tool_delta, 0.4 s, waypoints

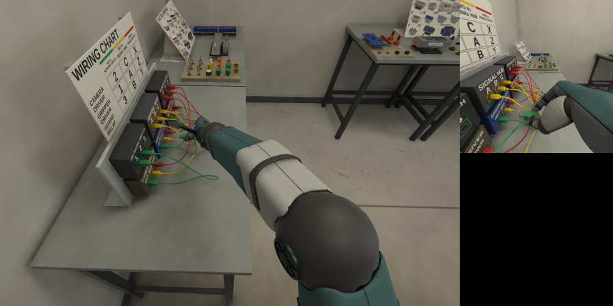R -145 518 532, -63 75 19, 29 0 96, 1, tips 15 37 124, 16 61 126, 7 45 63. Base. Head 53 49. Camera 698, 0 75 66, 100 0 0

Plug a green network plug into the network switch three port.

R536471531504500491499t505537480i508462479m500500500 B500500500
